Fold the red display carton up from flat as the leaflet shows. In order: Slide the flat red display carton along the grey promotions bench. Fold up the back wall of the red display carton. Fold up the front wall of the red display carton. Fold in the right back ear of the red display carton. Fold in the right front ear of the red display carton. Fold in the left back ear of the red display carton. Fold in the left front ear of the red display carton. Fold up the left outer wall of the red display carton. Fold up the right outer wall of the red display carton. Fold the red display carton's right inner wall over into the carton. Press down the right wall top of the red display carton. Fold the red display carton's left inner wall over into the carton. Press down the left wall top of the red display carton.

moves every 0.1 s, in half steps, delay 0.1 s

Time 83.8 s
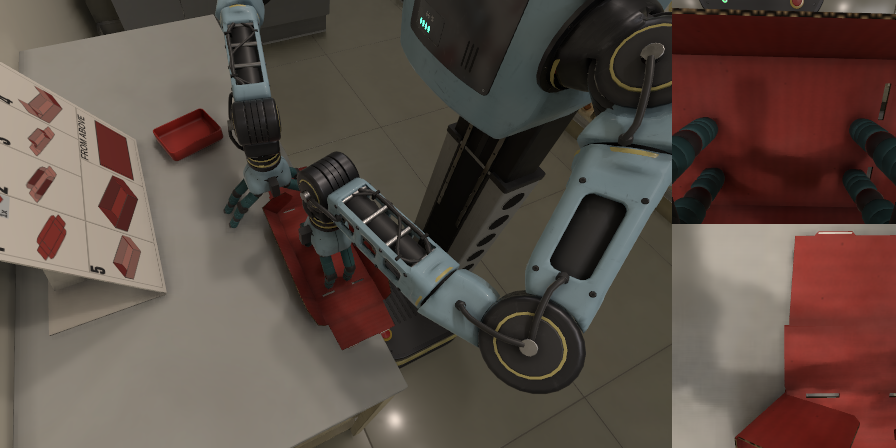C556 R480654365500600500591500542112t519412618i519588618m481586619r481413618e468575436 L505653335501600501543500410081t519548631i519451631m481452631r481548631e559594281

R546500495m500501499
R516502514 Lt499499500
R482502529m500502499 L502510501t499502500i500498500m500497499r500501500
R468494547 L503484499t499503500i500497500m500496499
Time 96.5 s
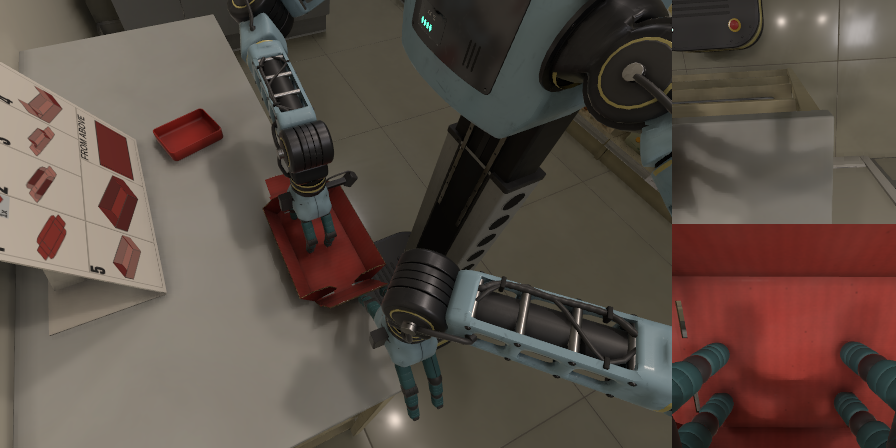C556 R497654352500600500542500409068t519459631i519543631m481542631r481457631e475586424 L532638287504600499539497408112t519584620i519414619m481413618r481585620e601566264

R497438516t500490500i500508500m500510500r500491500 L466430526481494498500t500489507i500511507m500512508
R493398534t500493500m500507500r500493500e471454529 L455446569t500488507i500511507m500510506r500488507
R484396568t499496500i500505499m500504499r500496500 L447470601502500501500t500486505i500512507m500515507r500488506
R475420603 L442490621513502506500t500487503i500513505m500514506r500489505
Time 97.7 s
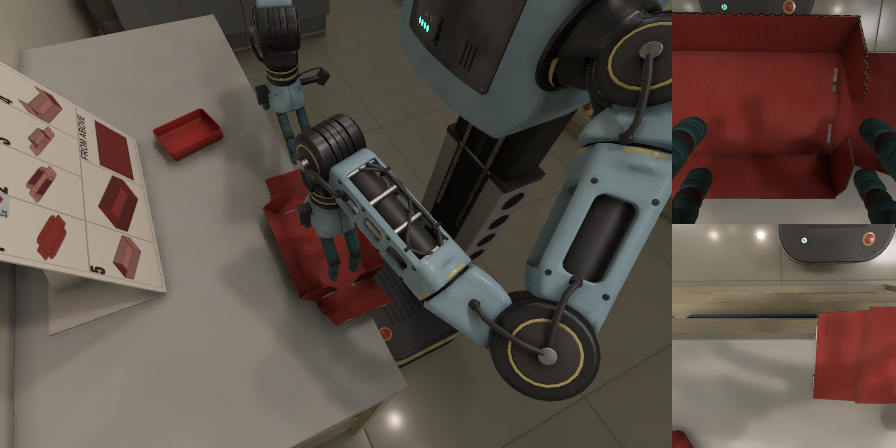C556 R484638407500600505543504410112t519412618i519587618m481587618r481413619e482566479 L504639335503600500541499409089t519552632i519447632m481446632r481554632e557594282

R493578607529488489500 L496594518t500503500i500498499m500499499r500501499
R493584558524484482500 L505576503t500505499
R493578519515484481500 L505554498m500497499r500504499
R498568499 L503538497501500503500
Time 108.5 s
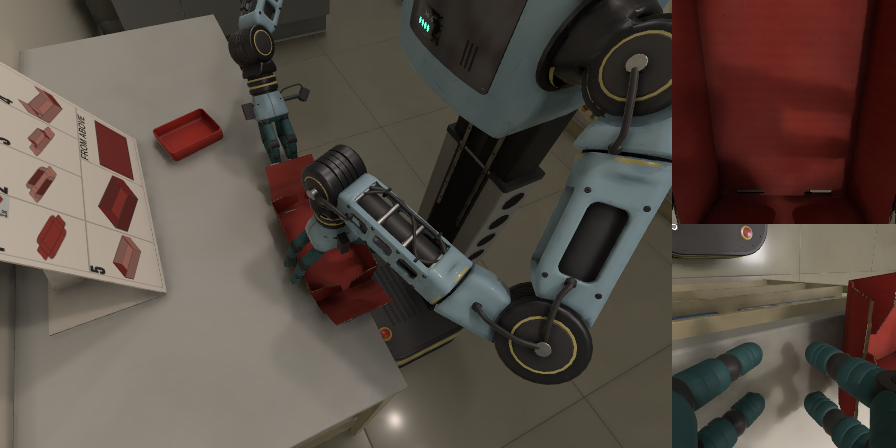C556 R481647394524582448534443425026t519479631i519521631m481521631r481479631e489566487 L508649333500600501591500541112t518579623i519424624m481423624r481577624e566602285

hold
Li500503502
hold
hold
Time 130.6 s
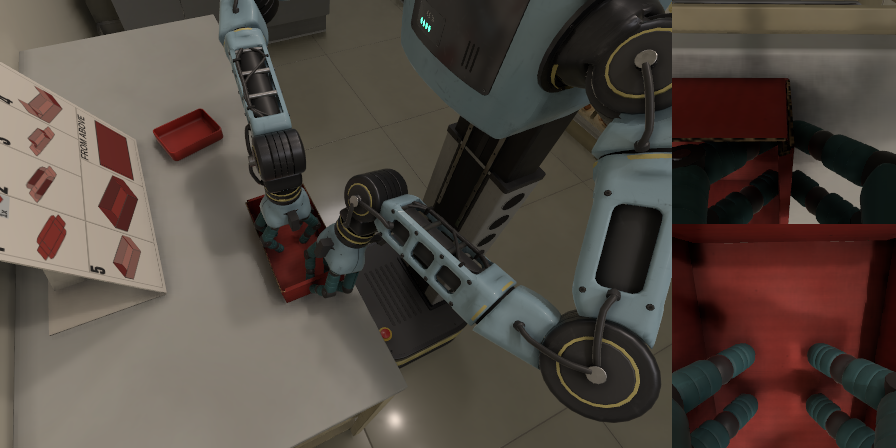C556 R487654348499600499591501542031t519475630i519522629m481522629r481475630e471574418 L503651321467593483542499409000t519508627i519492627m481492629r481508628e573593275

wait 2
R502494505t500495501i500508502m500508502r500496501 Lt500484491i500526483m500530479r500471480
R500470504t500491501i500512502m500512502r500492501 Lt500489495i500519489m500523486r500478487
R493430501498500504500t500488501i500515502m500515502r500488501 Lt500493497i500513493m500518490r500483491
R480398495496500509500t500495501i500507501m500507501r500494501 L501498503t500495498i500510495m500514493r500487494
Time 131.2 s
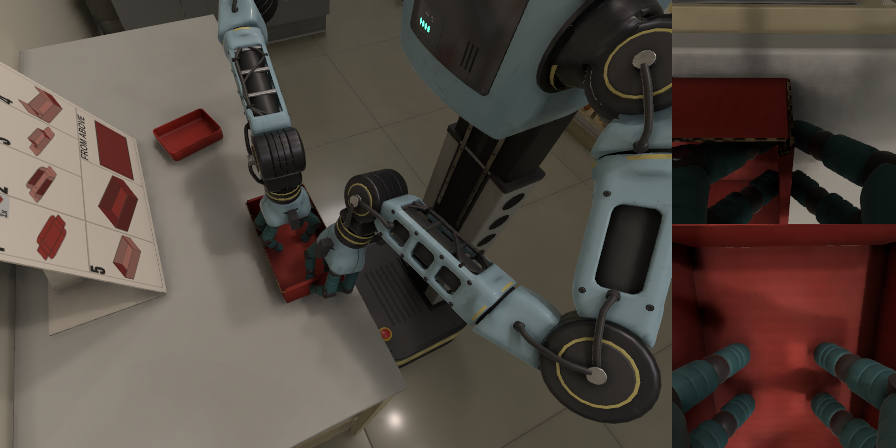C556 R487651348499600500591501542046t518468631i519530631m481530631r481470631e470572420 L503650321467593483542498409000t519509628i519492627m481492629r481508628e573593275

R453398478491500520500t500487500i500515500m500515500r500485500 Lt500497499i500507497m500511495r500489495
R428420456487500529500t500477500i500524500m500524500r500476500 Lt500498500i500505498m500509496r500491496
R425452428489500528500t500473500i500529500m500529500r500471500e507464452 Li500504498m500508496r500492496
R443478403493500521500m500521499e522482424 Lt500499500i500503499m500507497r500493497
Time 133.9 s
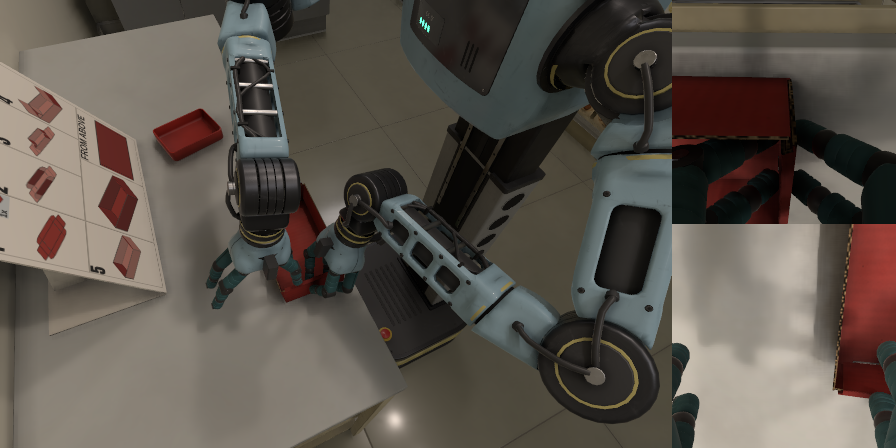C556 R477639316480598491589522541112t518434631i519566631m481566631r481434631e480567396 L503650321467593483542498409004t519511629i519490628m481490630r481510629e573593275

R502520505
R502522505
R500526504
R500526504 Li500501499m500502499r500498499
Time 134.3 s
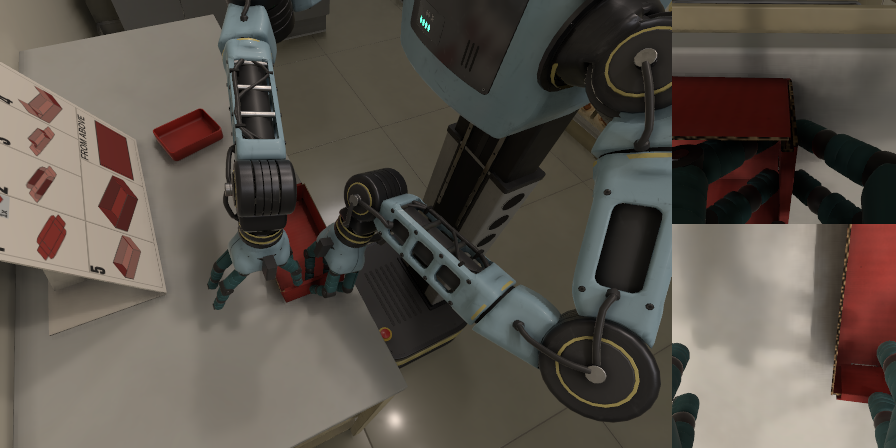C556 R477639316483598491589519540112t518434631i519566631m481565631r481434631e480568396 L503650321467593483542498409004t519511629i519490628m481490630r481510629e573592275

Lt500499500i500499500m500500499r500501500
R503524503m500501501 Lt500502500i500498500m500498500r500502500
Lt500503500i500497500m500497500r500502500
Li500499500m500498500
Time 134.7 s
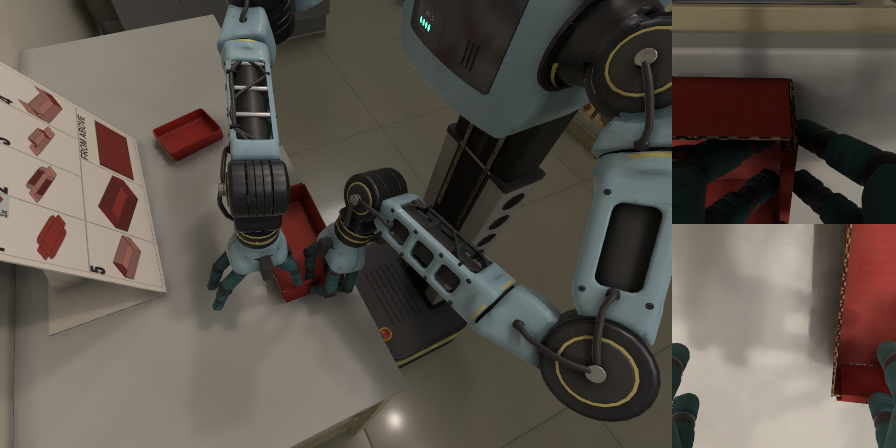C556 R477640317486599491590517540112t518434631i519566631m481565631r481434631e480568396 L503650322467593483542498409007t519512629i519489628m481489630r481512629e573593275

R503522503500500513500 Lt500501500
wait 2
Lt500502501i500497502m500496501r500503501
Lt500503501i500496502m500495501r500504501
Rm500502499 Lt500503501i500495502r500504501
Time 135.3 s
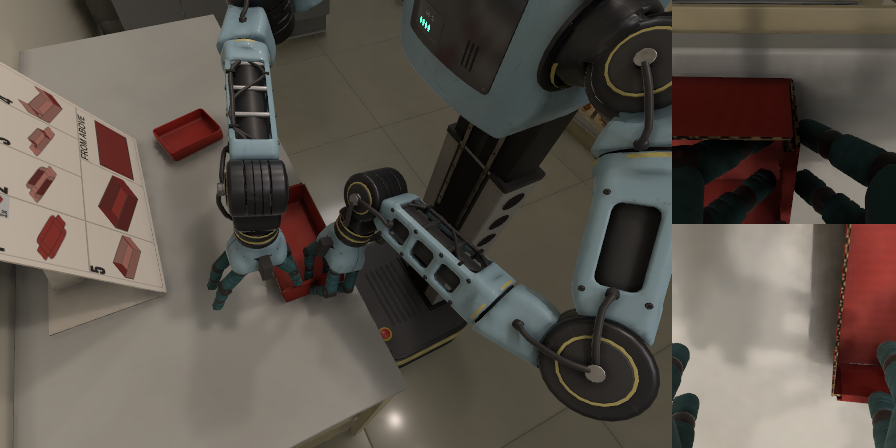C556 R477640317486599491590517540112t518434631i519566631m481566632r481434631e480568396 L503650322467593483542498409012t519515630i519487629m481485630r481514630e573593275

Lt500503501i500496502m500497501r500503501
Lr500502501
Li500498501
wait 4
L501498498
hold
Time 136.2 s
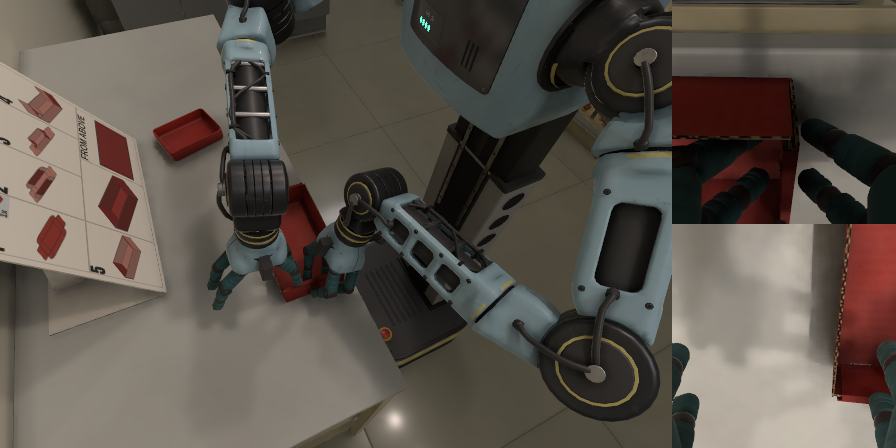C556 R477640317486599491590517540112t518434631i519566631m481566631r481434631e480568396 L503650322467593483542498409019t519518631i519482631m481482631r481517631e573593275

hold
L500500500
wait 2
R501506503t500496498i500504498m500506498r500496498 Lt500504500i500496500m500495500r500505500
R499492506t500494497i500506497m500509496r500494497 L500496500
R499480530502498510500t500483489i500518489m500523485r500483489 L504482502502500496500i500496500
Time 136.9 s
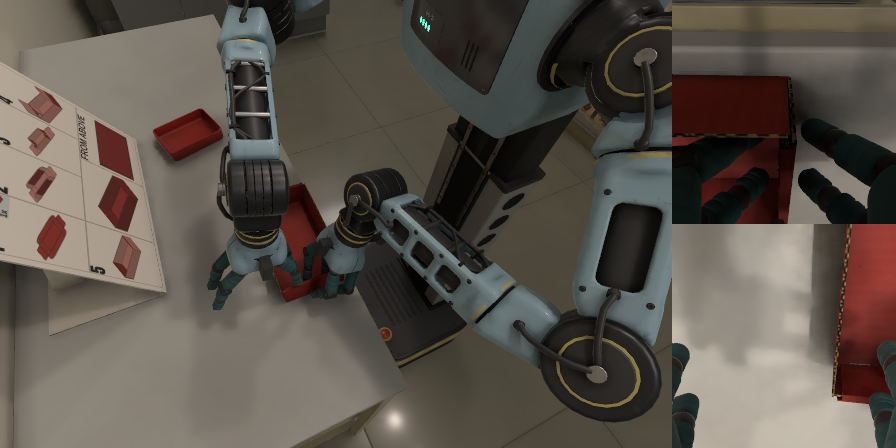C556 R477640317485598491590517540112t518432630i519567631m481568630r481432630e480568396 L503650321467593483542498409023t519520631i519481631m481480631r481519631e573593275

R502472558503498503500t500483489i500518488m500525482r500482488 L505462504504500491500
R506476587505500494500m500515489r500486491e455476565 L504440506508500477500
R513486601506500487500i500507495m500503497e456484577 L502426501512500468500
R524506606510500483500 L505426474515498463500m500505499
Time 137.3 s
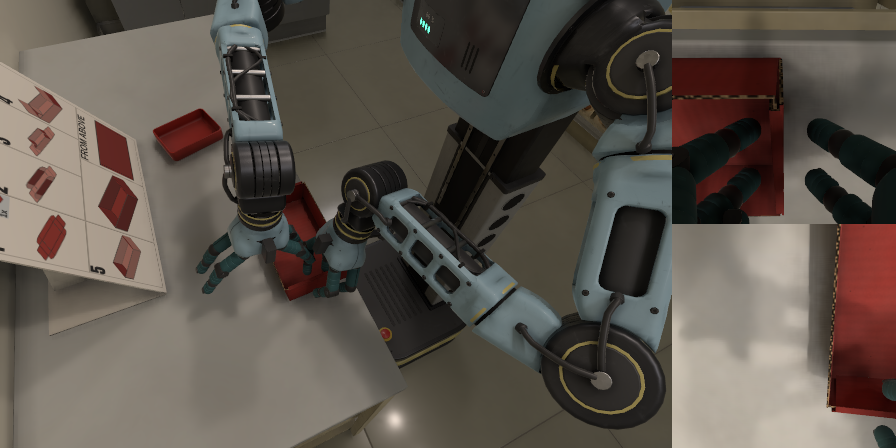C556 R478635325485599492590517539112t518415619i519585619m481586619r481415620e473564406 L504644322474596487541498409028t519522631i519478631m481468632r481522631e569591274

R537532607514494480500 L512432440517496464500t500508500i500492500m500509498r500508500
R503500499499498502500m500508495 L502500501500500500500t500505500i500496500m500524499r500504500
R503494497m500509494 Lm500527498
Rm500510493 Lm500530497
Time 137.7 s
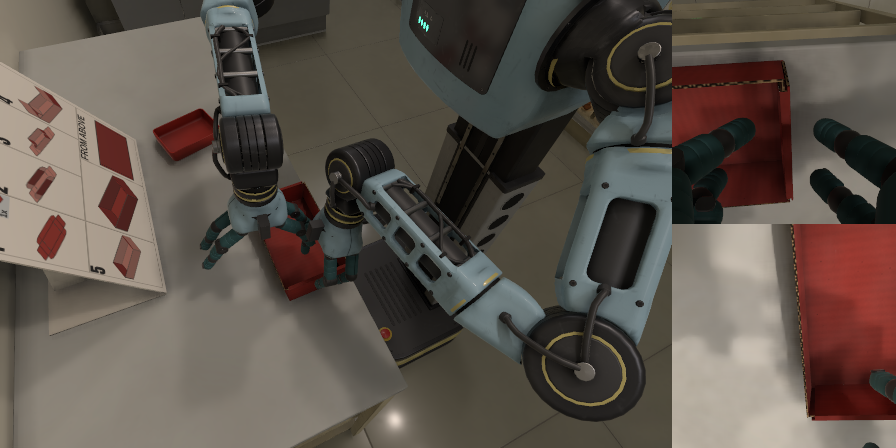C556 R479634330492599494594510532112t518414619i519587618m481582621r481413619e472565408 L505640323481597485537493407037t519527631i519473631m481460631r481527631e566590275

Rm500508494 Lm500523496
Rm500508494 L501500498m500520496
Lt500501500i500499500m500516497r500501500
R491500500
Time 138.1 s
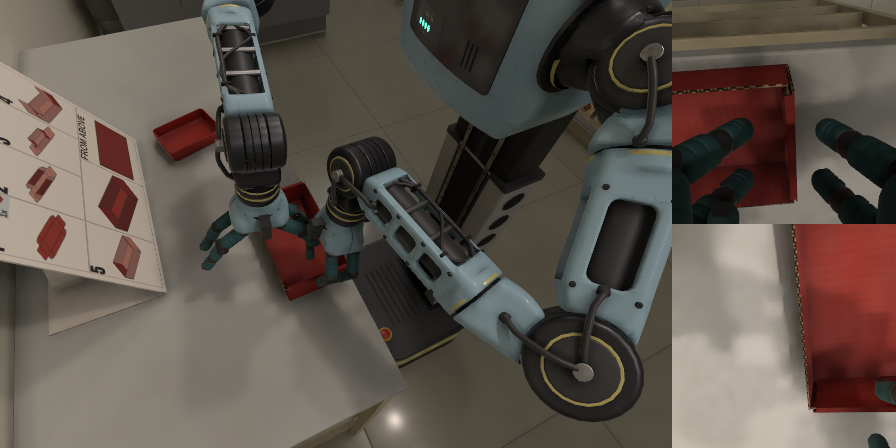C556 R479633329490599493594512532112t518414619i519587618m481587619r481413619e472564408 L505640325481597487537495407037t519527631i519473631m481473630r481527631e566590275

R480498491 L500500496503496499500m500514498
R462496482 L500498496i500499500m500513498
R446494478 L503496497
R441494484m500500499 L508486497m500509499
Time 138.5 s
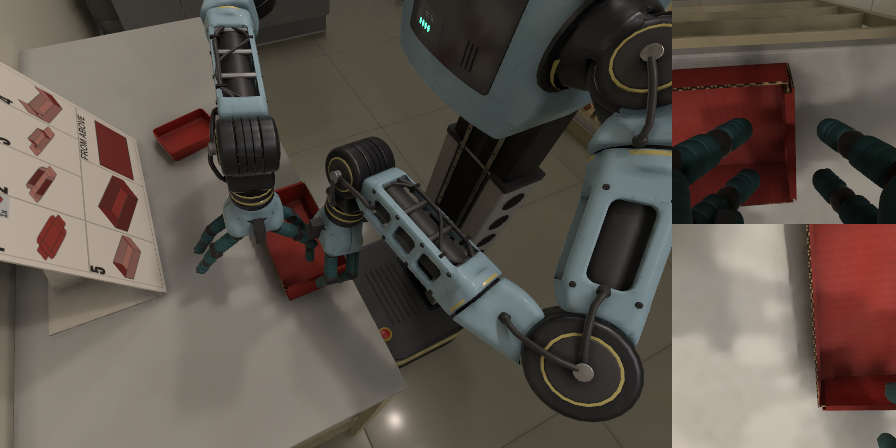C556 R475633326490599493594512533112t518414619i519587618m481592615r481413619e473564405 L505640324482598488538495408039t519528631i519473631m481478630r481527631e566590275

R449496496m500498501 L511476494m500506499
R465498519m500498501 L516470479508496493500m500493501
R477500545m500499501 L522470462513492482500m500488502
R504502563502492501500m500499501 L529468441519490473500m500489502
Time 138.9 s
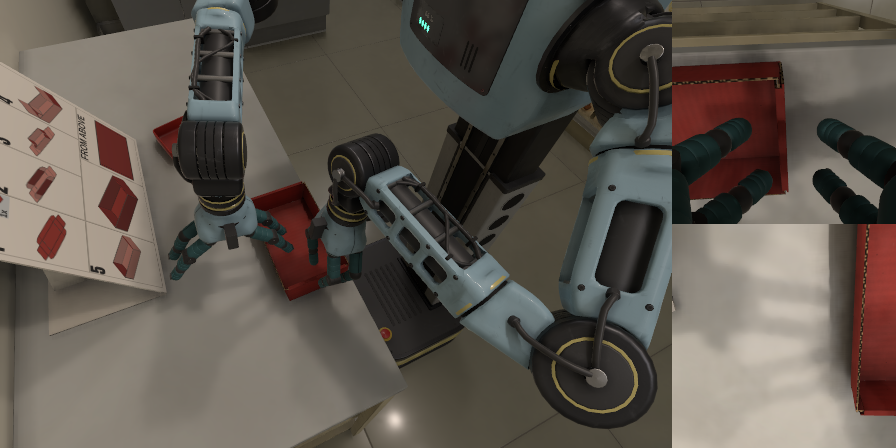C556 R467632326490599493593512536112t518414619i519587618m481588618r481413619e472564407 L507636321485598490539497408039t519528631i519472631m481481630r481527631e569587272

R532504574505486498500e476494557 L536466426521490470500t500504500i500496500m500489501r500505500
R556510574509484495500e481494551 L540466417517492477500t500516500i500484500m500481500r500516500
R571516570510486493500 L543470412511494485500t500527500i500473500m500471500r500528500
R581528564509490491500 L543472412t500531500i500467500m500466500r500533500
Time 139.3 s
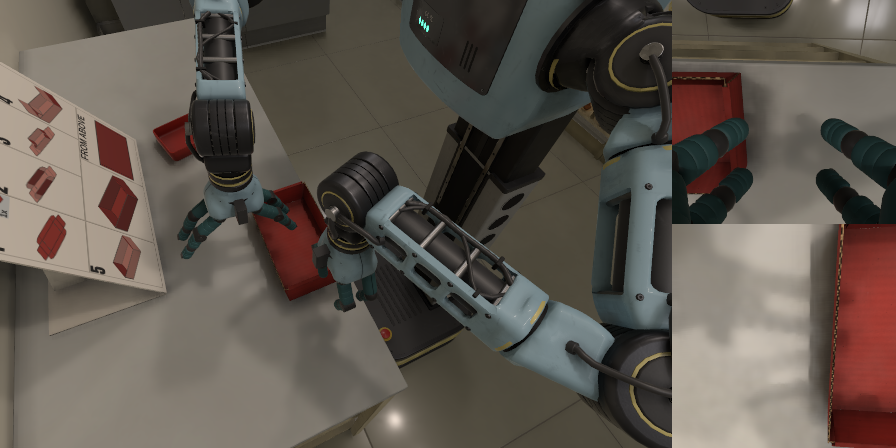C556 R472633339491599495590511542112t518414619i519587618m481587619r481413619e468563417 L513631309500600501544501410057t519538631i519464631m481464631r481536631e579578266

R583536554508494488500 L542472414t500521500i500475499
R572540544508498488500 L534472426t500512499i500485499r500514499
R556538532505500489500 L526476439
R535528520 L518486462t500502500r500502500
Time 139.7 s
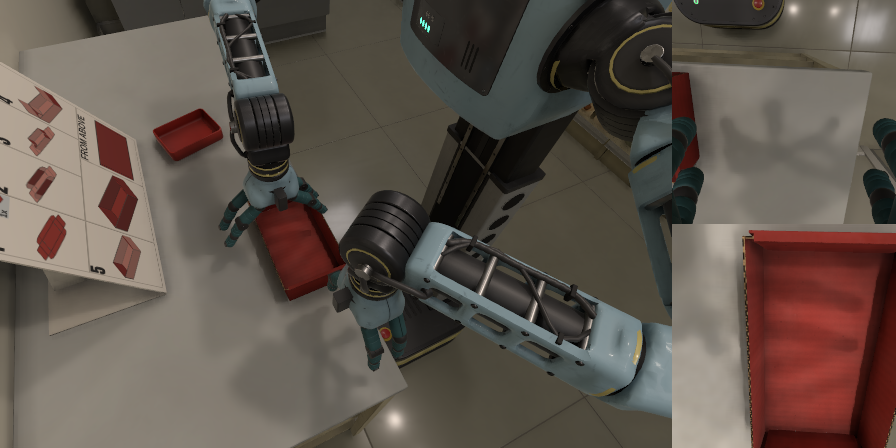C556 R485639347497600499589504546112t518414619i519587618m481587619r481413619e468567421 L520626294501600502545502411112t519565631i519435631m481435631r481565631e591569263

Lm500499500
L503498497
hold
hold
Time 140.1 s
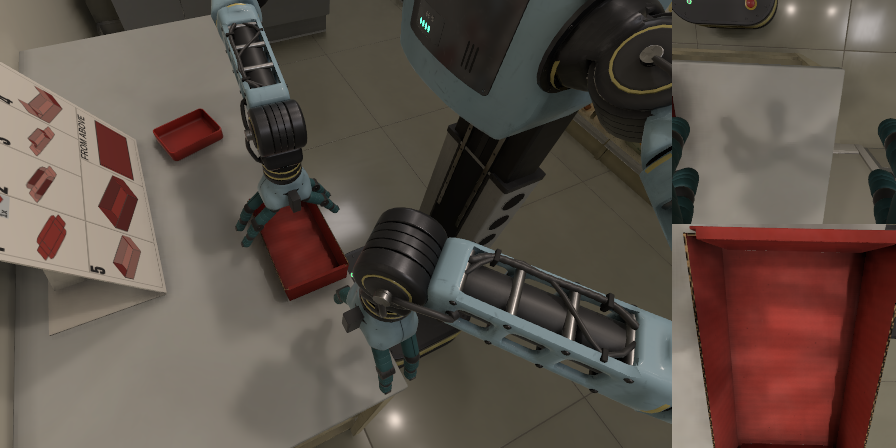C556 R488642349499600499589501546112t518414619i519587618m481587619r481413619e468569421 L521625290502600502545501411112t519566631i519434631m481434631r481566631e593567263

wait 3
L502498505
hold
hold
L501500503
hold
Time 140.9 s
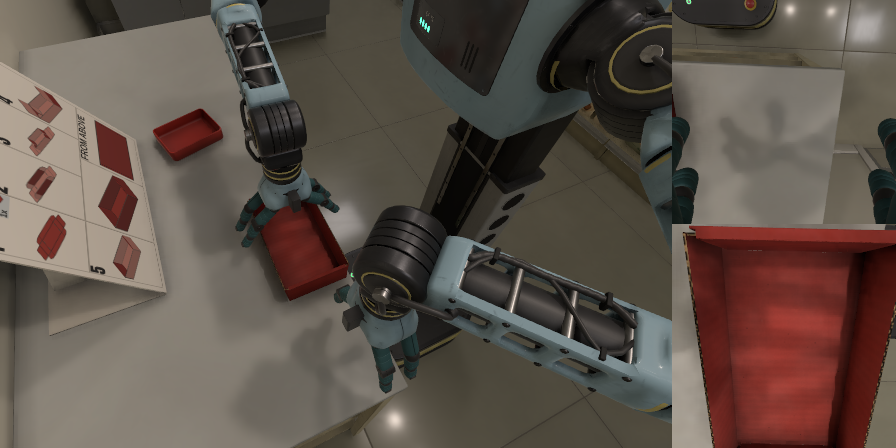C556 R488642349499600499589501546112t518414619i519587618m481587619r481413619e468569421 L521625291502600502545501411112t519566631i519434631m481434631r481566631e593567263

R501500503
R505510504
R508524506
R508538506
R506546507t500505503i500495503m500496502r500504502
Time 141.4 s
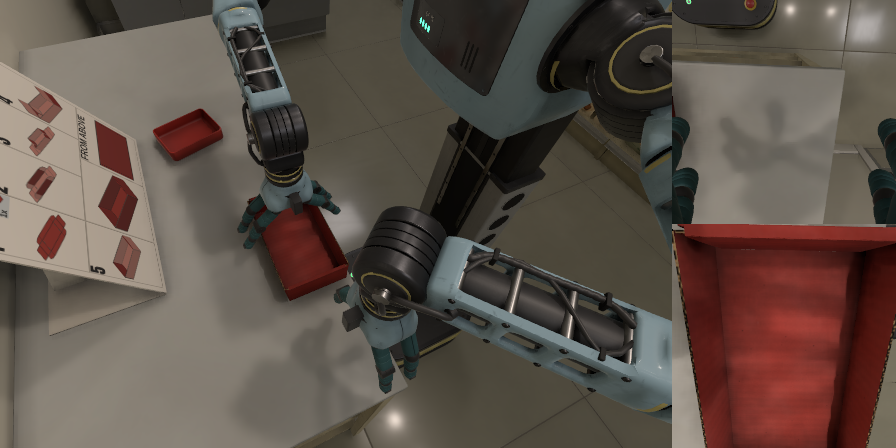C556 R489646349499600500589501546112t518414619i519587618m481587619r481413619e469570421 L521625291502600502545501411112t519566631i519434631m481434631r481566631e593567263

R502536505t500512508i500487508m500489507r500511507
Rt500512508m500489507r500511507
R501502503t500511507i500489507m500490506r500510506
R501494503t500502501i500497502m500488507r500512507
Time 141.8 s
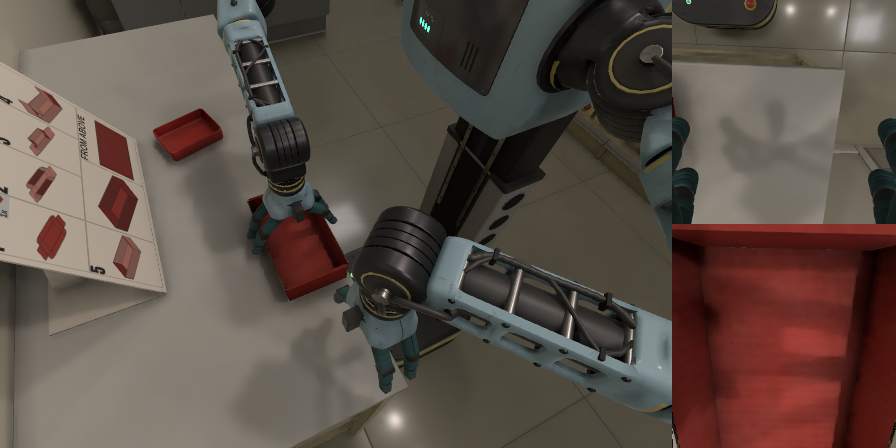C556 R489650350499600500589501546112t518425626i519577625m481577625r481423625e470572421 L521625291502600502545501411112t519566631i519434631m481434631r481566631e593567263

R501492503t500507503i500492504m500491504r500509504
Rt500520506i500471509m500472508r500528508 L501498503
Rt500534507i500450508m500452507r500548507
Rt500536505i500445503m500446503r500555503
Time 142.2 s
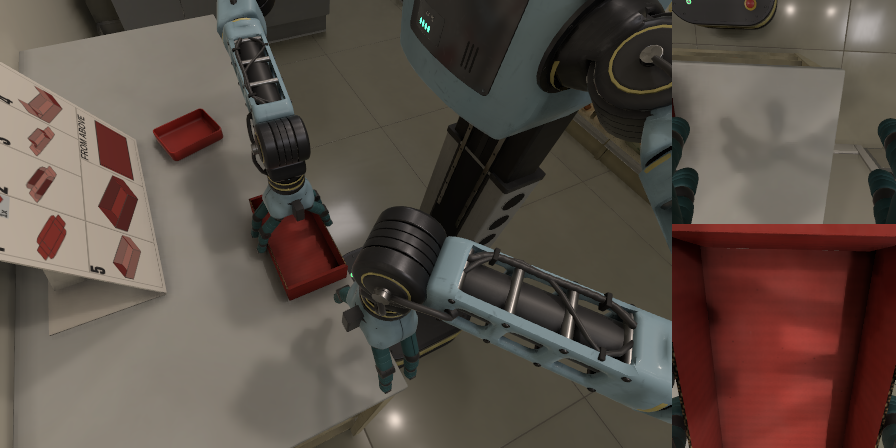C556 R489649350499600500589501546112t518436630i519566629m481565630r481434630e469572421 L521625291502600502545501411112t519566631i519434631m481434631r481566631e593567263

R501498503t500526505i500458504m500459504r500543504
Rt500517504i500470505m500471505r500530505
Rt500509503i500483504m500483504r500518504
Rt500502501i500494502m500495502r500507502
Rt500499500i500498501m500499500r500502501
Rt500498500i500501500m500502500r500499500
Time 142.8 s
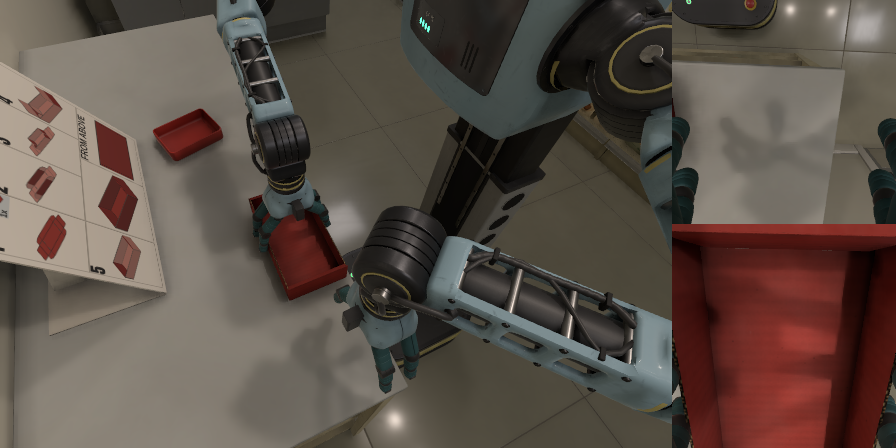C556 R489649350499600500589501546112t518434629i519568629m481567629r481433629e469572421 L521625291502600502545501411112t519566631i519434631m481434631r481566631e593567263

Rt500498500i500502500m500503499r500498500
Ri500502499m500503499r500498499
Rt500501500i500499500m500499500r500501500
Rt500501500i500499500r500501500
Rt500498500i500501501m500501501r500498501
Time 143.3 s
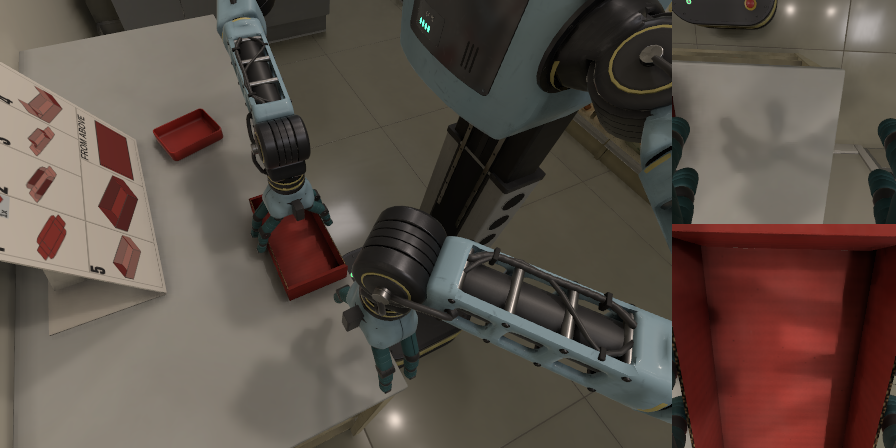C556 R489649350499600499589501546112t518432629i519570628m481569629r481431628e469572421 L521625291502600502545501411112t519566631i519434631m481434631r481566631e593567263

Rt500495499i500504499m500504499r500496499
Rt500487492i500512493m500512493r500488493
Rt500491494i500509494m500509494r500491494
Rt500495496i500505496m500506496r500495496
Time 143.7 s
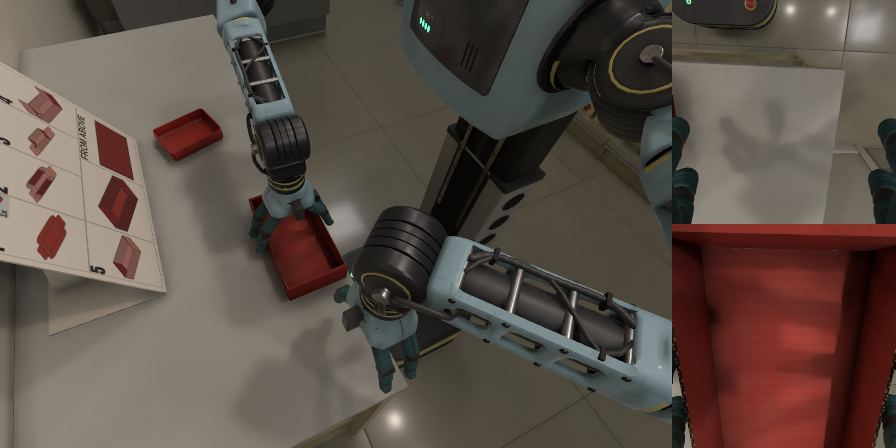C556 R489649350499600499589501546112t518424625i519576625m481575626r481424625e469572421 L521625291502600502545501411112t519566631i519434631m481434631r481566631e593567263

R501498503i500500499r500499499
R501490503i500499501
R501480503
R498452510
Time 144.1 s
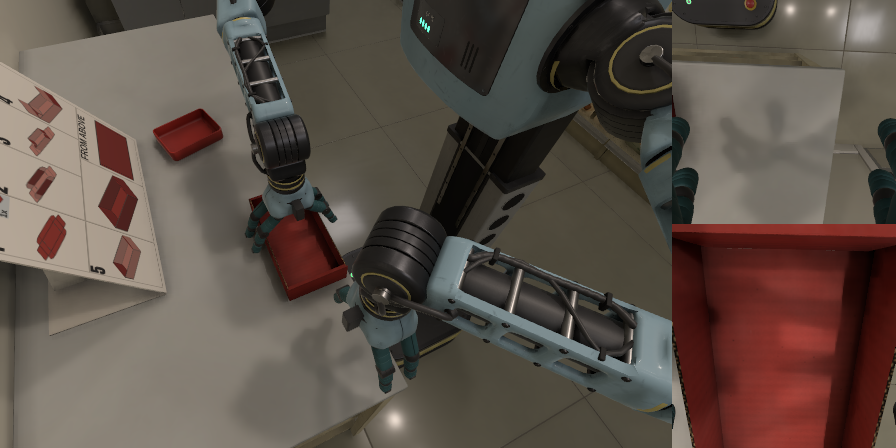C556 R489648350499600499589501546112t518421623i519579623m481579623r481421623e469571421 L521625291502600502545501411112t519566631i519434631m481434631r481566631e593567263

R492428523m500499500
R478416552e479448554
R465420585t500504503i500494503m500495503r500504503e480448592
R451430612t500512507i500488507m500490507r500512507e487452619
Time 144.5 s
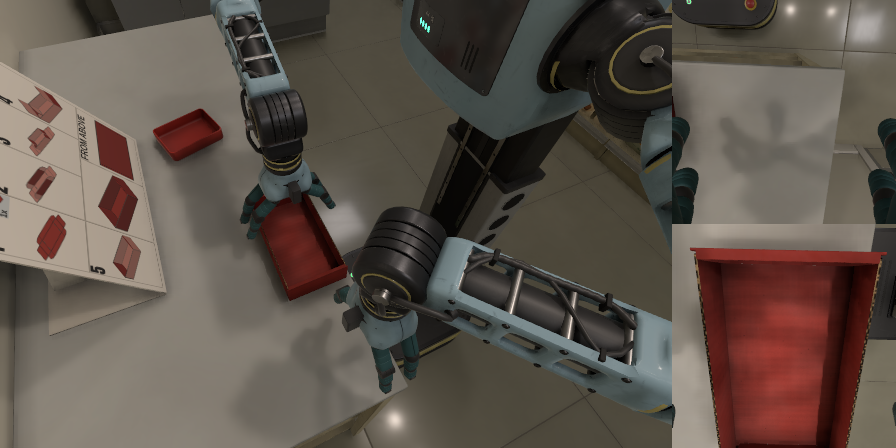C556 R487638353499600499589502546112t518421623i519578624m481578623r481421623e467566426 L521625291502600502545501411112t519566631i519434631m481434631r481566631e593567263

R443438624503502499500t500512508m500490507r500512508e499462632
R440446626503510499500t500502501i500497501m500498501r500504502e512466636
R439452624503520499500t500514504i500479506m500479506r500522506e525470628
R446460607503526499500t500505502i500496502m500494503r500506503e530474613
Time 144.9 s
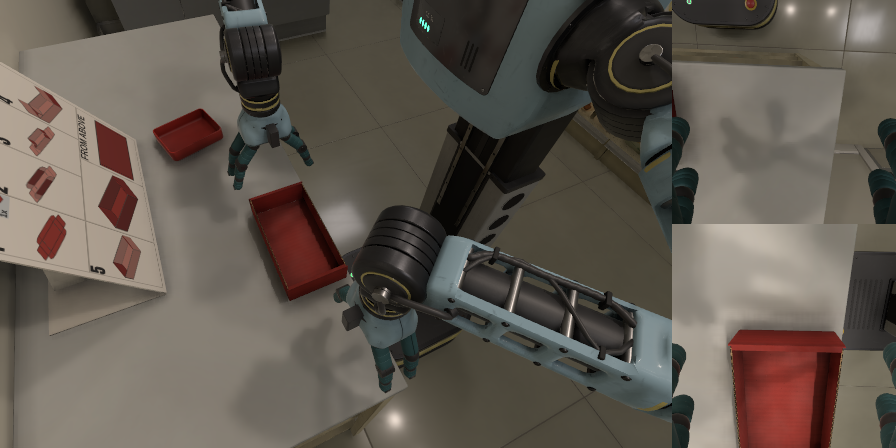C556 R476626375499600499590502543112t518431630i519568629m481569629r481432630e467558454 L521625291502600502545501411112t519566631i519434631m481434631r481566631e593567263

R458468586503526499500t500516505i500478506m500476506r500523506e529478586
R475480555503518499500t500495499i500507499m500506499r500493498
R489490528
hold
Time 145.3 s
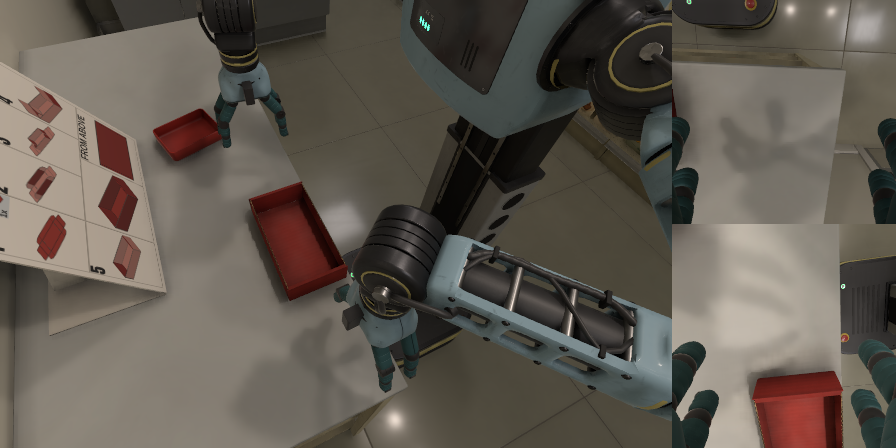C556 R469621389499600499595501530102t518440633i519558634m481557634r481443634e471555465 L521625291502600502545501411112t519566631i519434631m481434631r481566631e593567263

hold
Ri500502499m500502499
hold
hold
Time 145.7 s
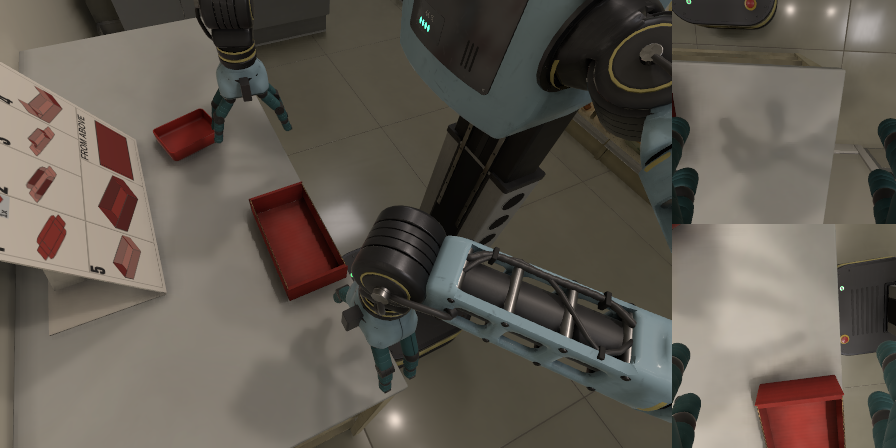C556 R469621390499600500595501530112t518434631i519566631m481566631r481435631e471555465 L521625291502600502545501411112t519566631i519434631m481434631r481566631e593567263

hold
hold
hold
hold
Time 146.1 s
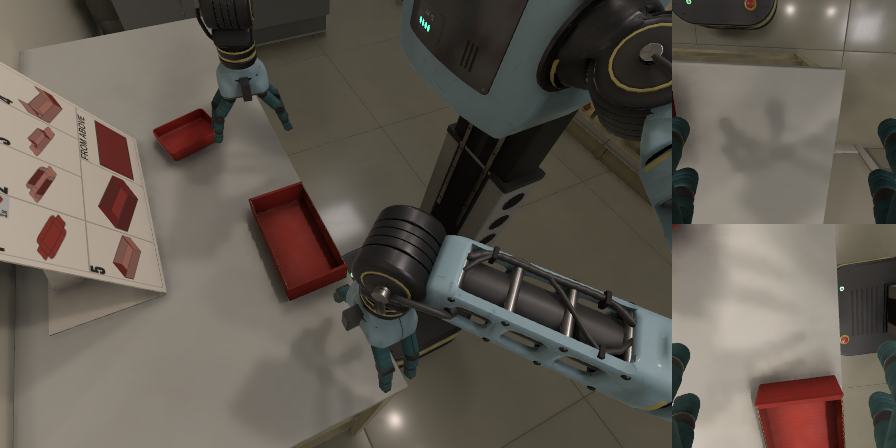C556 R469621390499600500595501530112t518434631i519566631m481566631r481434631e471555465 L521625291502600502545501411112t519566631i519434631m481434631r481566631e593567263

hold
hold
